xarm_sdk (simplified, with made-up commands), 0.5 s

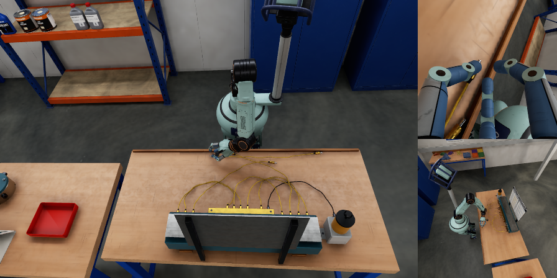R 295 -164 51, -23 -71 -66, -93 -5 37, 21, tips 0 -18 147, 16 9 147, -16 10 147. Base. Camera 1204 -18 1310, -62 -11 -78, -6 99 -10
arm.set_servo_cartesian([294.8, -163.7, 51.2, 150.7, -40.4, -67.1])
arm.set_gripper_position(127)
arm.move_thumb(0.0, -18.2, 146.5)
arm.move_index(16.2, 9.4, 146.6)
arm.move_middle(-16.2, 9.5, 146.6)
base.move(0.0, 0.0, 0.0)

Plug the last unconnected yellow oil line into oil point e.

arm.set_servo_cartesian([292.5, -165.4, 39.7, 151.1, -40.1, -67.4])
arm.move_index(15.5, 8.7, 146.4)
arm.move_middle(-16.2, 9.6, 146.6)
